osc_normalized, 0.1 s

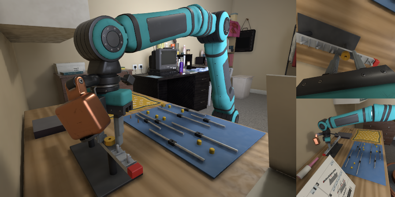R 906 -87 109, 2 0 -100, -33 94 -1, 41. Base. Camera 1112 200 303, -75 -60 -27, -62 79 -3

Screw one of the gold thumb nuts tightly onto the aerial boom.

[0.000, 0.000, 0.000, 0.000, 0.000, 0.000, 0.25, 0.000, 0.000, 0.000]
